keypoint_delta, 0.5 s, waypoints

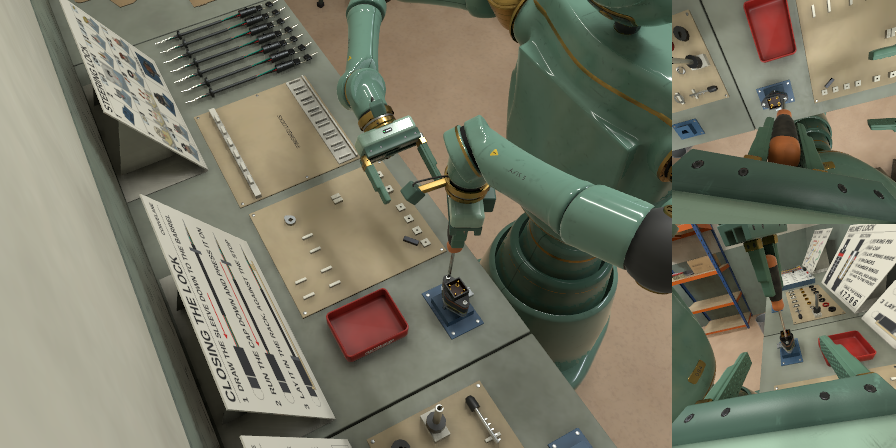R 92 923 715, 41 35 -84, -90 -1 -44, 95. L 157 884 586, 0 100 1, 4 -1 100, 29. Base. Camera 1919, -4 82 57, 100 5 0

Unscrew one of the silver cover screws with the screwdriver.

R500500500 L500500502516500459482500542 B500500500
